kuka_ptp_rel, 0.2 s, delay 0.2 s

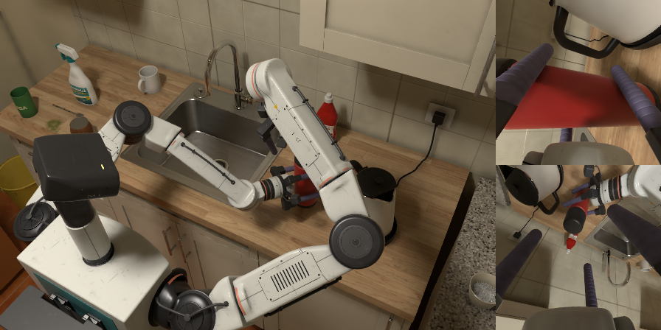R joints 123 47 95 102 51 132 113, 580 -203 427, 34 -5 -94, -90 27 -34, 114. L joints 102 4 57 96 -24 59 51, 691 -238 154, 78 -60 -14, -41 -33 -85, 101. Torso joints 790. Camera -250 -617 1328, 56 38 -74, 50 -86 -6

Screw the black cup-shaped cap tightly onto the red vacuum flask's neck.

R: PTP_REL {A1 -0.27, A2 0.09, A3 0.08, A4 0.30, A5 -0.04, A6 -0.18, A7 0.29}
L: PTP_REL {A1 -1.61, A2 -3.01, A3 0.20, A4 -3.72, A5 0.53, A6 -0.41, A7 -0.14}
L: GRIP(91.7)
SET_torso({t1 2.5})
